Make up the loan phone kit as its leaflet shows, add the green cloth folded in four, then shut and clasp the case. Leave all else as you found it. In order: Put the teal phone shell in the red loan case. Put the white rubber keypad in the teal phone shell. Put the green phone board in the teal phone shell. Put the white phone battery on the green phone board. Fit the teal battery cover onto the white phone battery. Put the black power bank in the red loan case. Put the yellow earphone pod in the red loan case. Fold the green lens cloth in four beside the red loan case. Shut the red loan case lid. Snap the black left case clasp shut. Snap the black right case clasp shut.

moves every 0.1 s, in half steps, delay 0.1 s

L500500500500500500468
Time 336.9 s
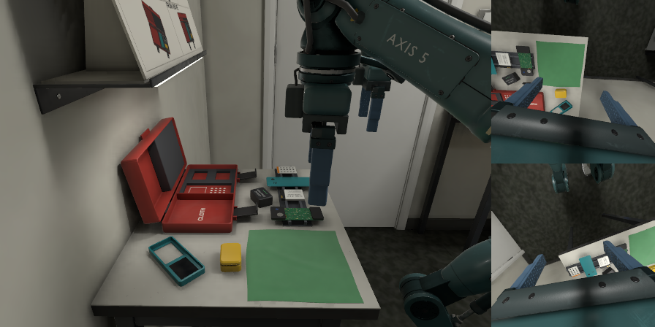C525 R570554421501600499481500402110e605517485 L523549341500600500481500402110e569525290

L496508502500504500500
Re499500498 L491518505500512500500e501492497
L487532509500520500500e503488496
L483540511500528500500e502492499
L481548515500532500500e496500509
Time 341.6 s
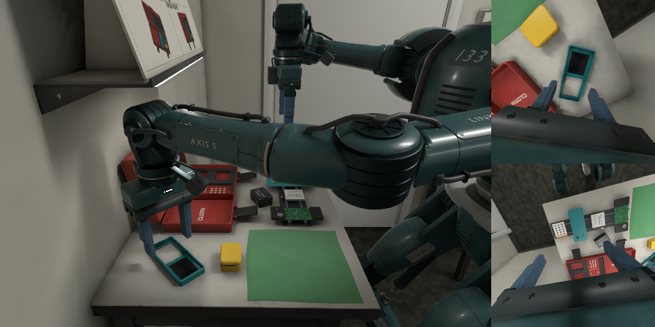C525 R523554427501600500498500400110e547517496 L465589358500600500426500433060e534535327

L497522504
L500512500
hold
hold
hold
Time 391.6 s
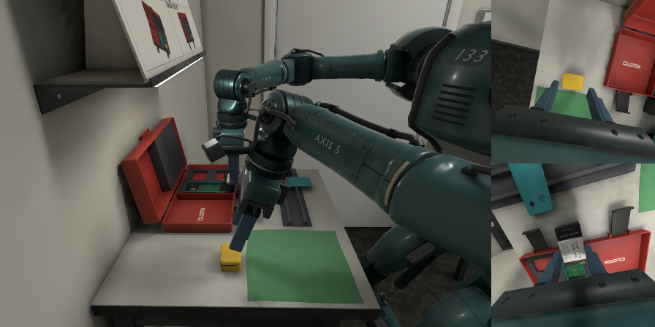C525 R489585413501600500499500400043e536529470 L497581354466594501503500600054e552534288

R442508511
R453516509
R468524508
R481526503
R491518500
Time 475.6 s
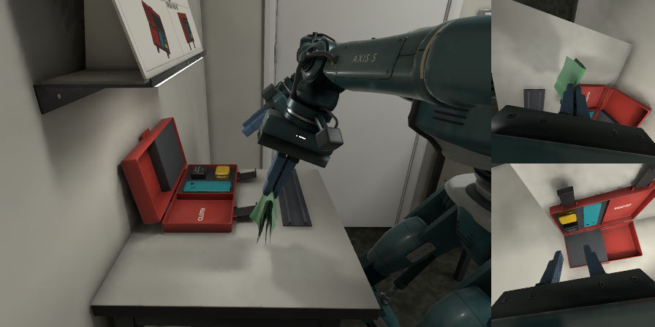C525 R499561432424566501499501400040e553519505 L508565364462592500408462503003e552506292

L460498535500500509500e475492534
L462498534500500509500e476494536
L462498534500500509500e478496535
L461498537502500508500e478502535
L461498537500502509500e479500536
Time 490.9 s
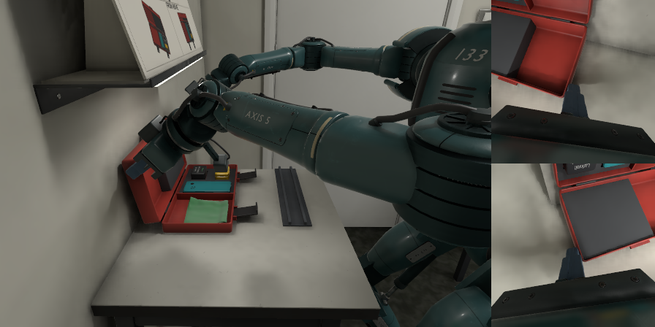C525 R450561446425562477517485403000e552523504 L449560372425561526478515404000e542528302

R528494489 L529494507
R535494488 L533496507
R536496487 L537496505
R539498488 L538498507
R539498488 L538500507
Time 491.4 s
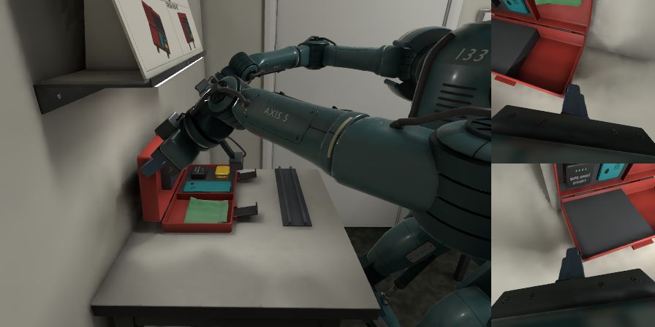C525 R458559446425562477517485403000e557522509 L457559372425561526478515403000e545528297

R539500488 L540502506
R539504488 L540504506
R539506488 L540508506
R537508489 L538510507502502499500
R535510490 L535512506
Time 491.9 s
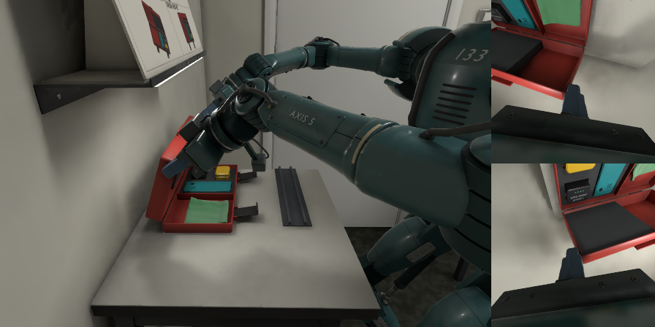C525 R467561446425562477517485403000e561523513 L466560371425561526478515403000e548530293

R533510489 L533512507
R527508490 L526510506
hold
hold
hold
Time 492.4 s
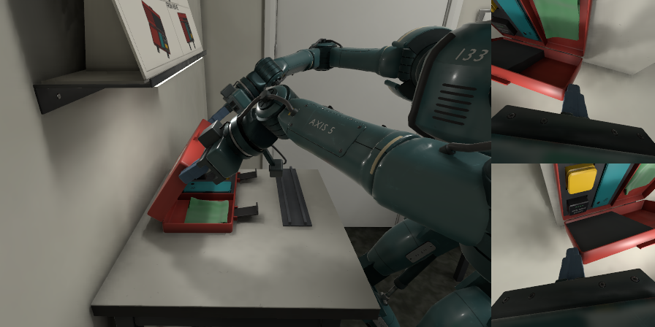C525 R473563446425562477517485403000e564524515 L472562371425561526479515403000e550531291

R506500490 L506502506
R510502490 L511504508
R518508491 L517508507
R522512490 L524514507
R528516489 L529518507
R531520490 L531522506
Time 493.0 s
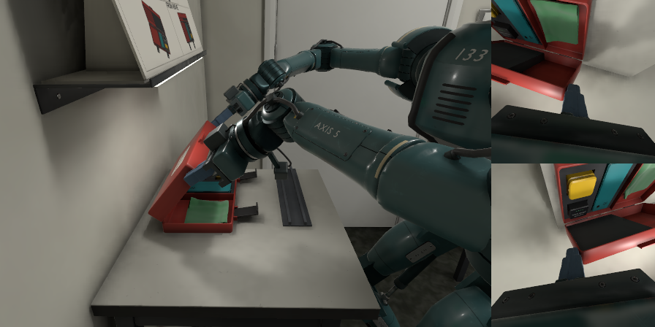C525 R476565446425562477517485403000e566526517 L475564371425561526479515403000e551532290

R528522489 L529524507
R528526489 L529526507
R527528490 L528528505
R525528491 L526530506
R522530490 L523530506
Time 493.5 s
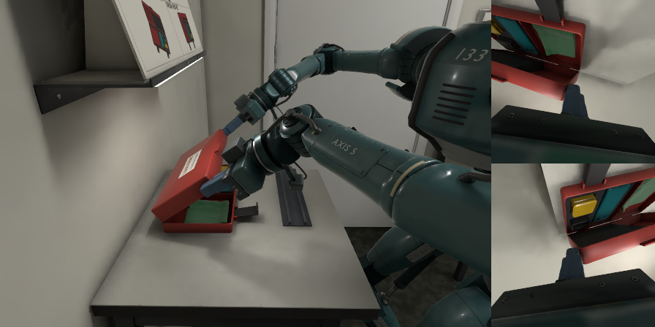C525 R483570446425562477517485403000e568528518 L481570371425561526479515403000e553535288

R520530491 L522532506
R518530491 L519530506
R516528491 L514528506
R513524491 L513526507
R511522492 L510524506
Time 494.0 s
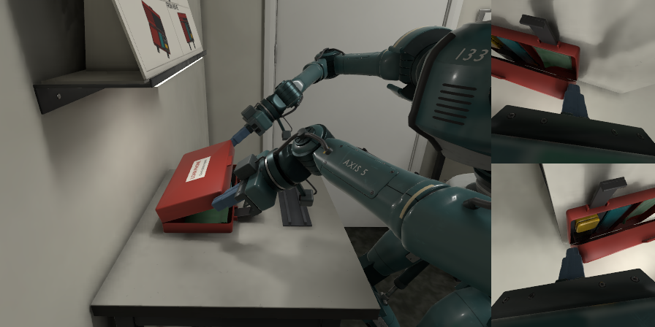C525 R487579446425562477517485403000e571533520 L486578371425561526478515403000e555540287

R509520491 L510522506
R509518491 L508518507
R507514492 L507516505
R506512490 L506512506
R504510491 L506512506
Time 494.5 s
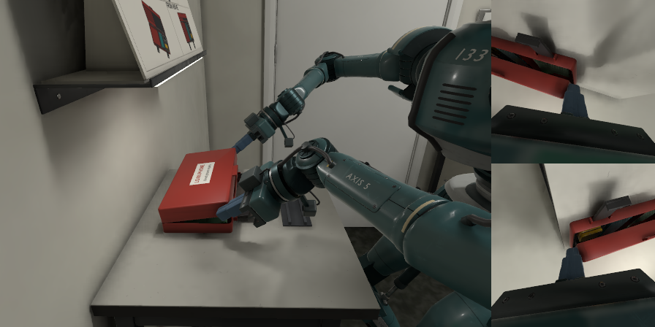C525 R489583445425562477517485403000e571535520 L487583371425561526478515403000e556543287

R504510491 L504510507
R504510491 L504510507
R504508491 L504510507
R504508491 L504508507
R504506491 L504506507
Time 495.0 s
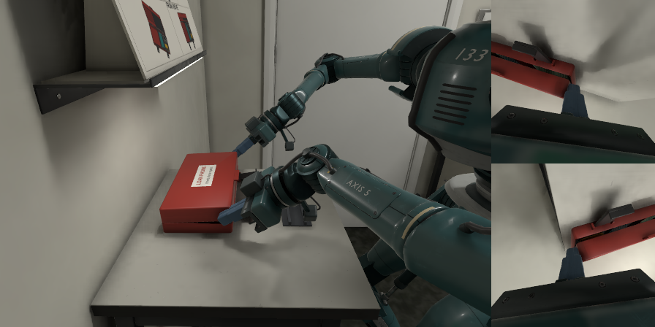C525 R489586445425562477517485403000e571536519 L488585371425561526479515403000e556544287

R503506489 L504506507
L504506507
R502504492
hold
hold
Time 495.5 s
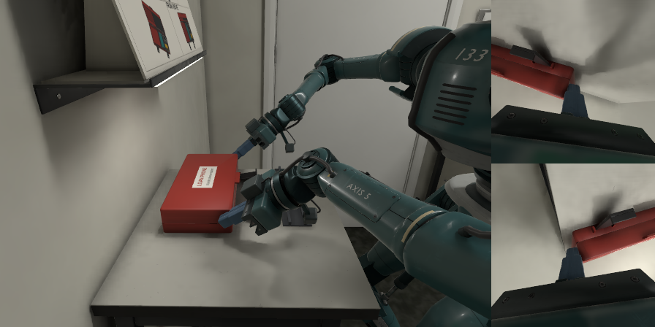C525 R489587445425562477518485403000e571536519 L488586371425561526479515403000e556545287

hold
R504496498 L506500499
R503490505 L511496494
R502476508498496492500 L520492491497500495500
R498464508495496487500 L528490489494496489500
R494458501493496483500 L533492494493494488500
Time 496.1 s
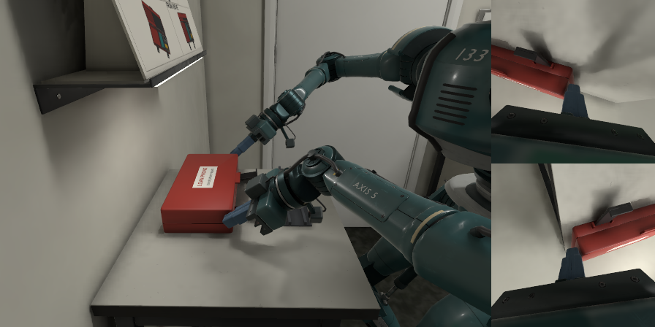C525 R490583446428564475519483403000e572534520 L491585370427563525479514403000e557544286

R494462494494496480500 L535492497493494488500
R493472479495496482500 L537492501492494486500
R491482466496496484500 L536492503492494486500
R489492458494496485500 L530498513492494486500
R490496456495496487500 L526502522493496488500
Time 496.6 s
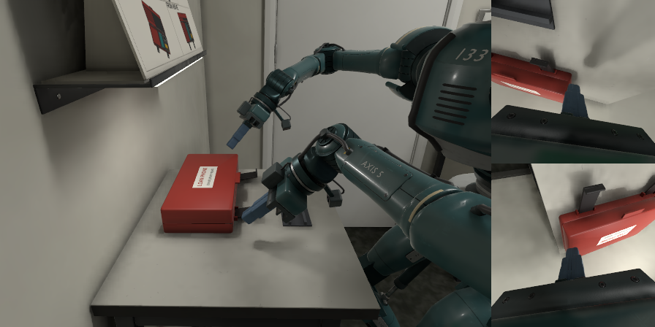C525 R488576442439573469519475405000e568528519 L500583370433573517486510402000e555541287

R490498456495496487500 L524504528493496488500e469494535
R490498456495498487500 L524504528493494488500
R491498457495498487500 L521506527493494488500
R490498456495496487500 L522506529493496488500
R490496456495496487500 L521504530494496489500
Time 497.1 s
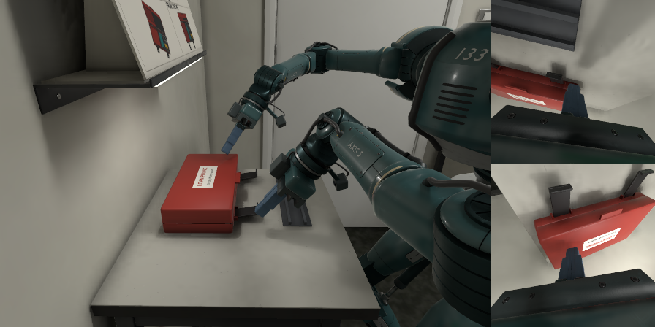C525 R485575430449578464518468407000e559526511 L506584377441580510491506401000e548541295

R491498457497496486500 L521504530494494489500
R492500456496498488500 L519508531493494488500
R495504457497498490500e470492466 L516510530493496488500
R497508461498498492500e478496471 L510514527495496491500
R499508464498498492500 L504518520496496493500
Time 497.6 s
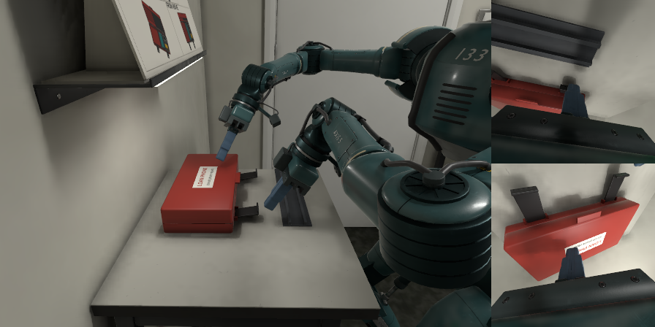C525 R483576419459582460517464408000e551526502 L511586385449586503495501400000e542542307

R500510470 L502520517496498493500
R500508479498500496500 L502514512497498495500
R501504488 L501508506
hold
hold
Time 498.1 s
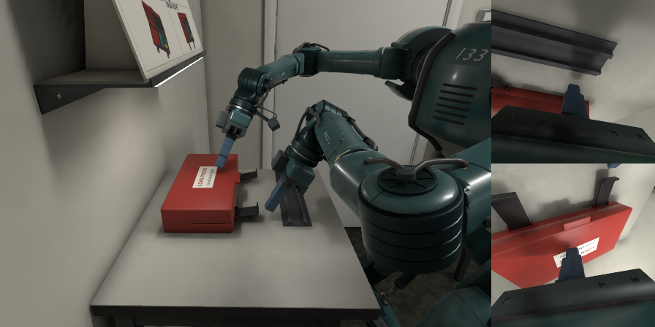C525 R483577413462583459516462409000e547526497 L511590388453588500498499400000e540544313

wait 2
R502504504 L495506498
R501506506 L489512497
R499506507 L487514498
R499504507 L490510499
R501504506 L493506499
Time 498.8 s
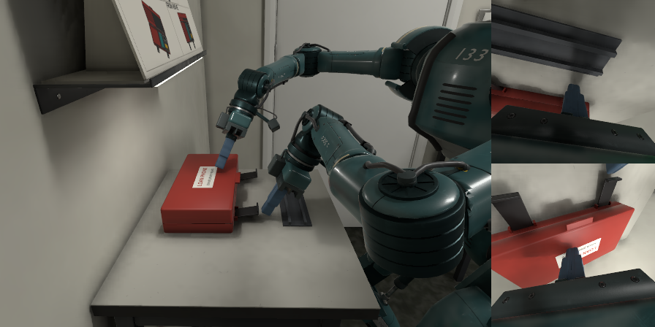C525 R483578414462583459516462409000e548527498 L509592387453588500498499400000e540545312

R502504504 L495504498
hold
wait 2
R500504500
R500510500
R500514500
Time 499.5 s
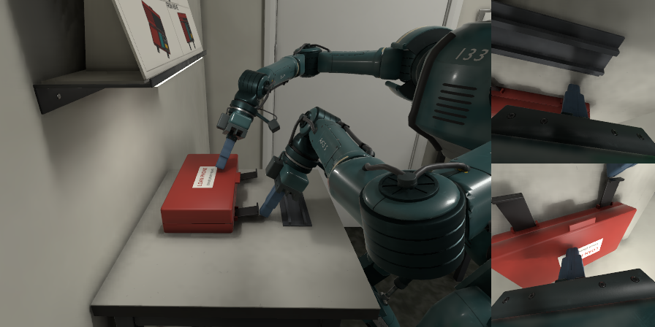C525 R483579415462583459516462409000e548527499 L508593387453588500498499400000e540545312

R500516500
R500518500
hold
hold
R500518500
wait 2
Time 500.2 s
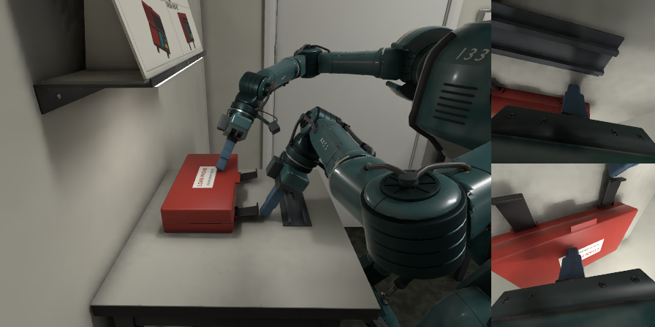C525 R483580415462582458516461409000e548528499 L509592387453588500498499400000e540545312

L497500499
L496500500
hold
L496500500
L496500500
L494502501e497492499
L494502501
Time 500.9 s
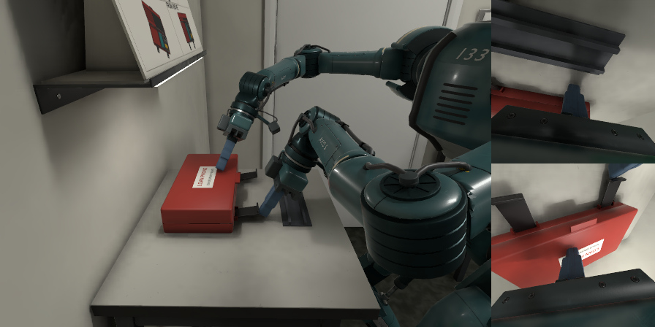C525 R483580415462582458516461409000e548528499 L508592387453588500498499400000e540544312

hold
L493500499
L493502499
L500502500
hold
